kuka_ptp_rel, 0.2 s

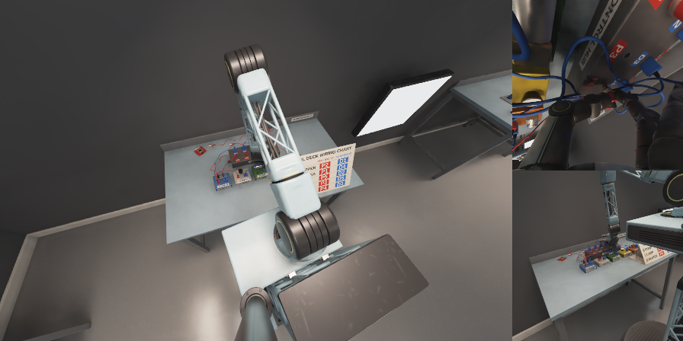R joints 1 60 -8 124 25 -42 -43, 671 -185 940, 53 -42 -74, 84 37 40, 5, tips 0 11 161, 30 125 156, 0 39 182, -30 127 155. Torso joints 748. Camera 4 176 1885, 49 -21 -85, -40 -92 0

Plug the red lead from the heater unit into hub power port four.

PTP_REL {A1 0.07, A2 0.47, A3 0.05, A4 -0.24, A5 -0.08, A6 -0.21, A7 0.13}
GRIP(0.0)
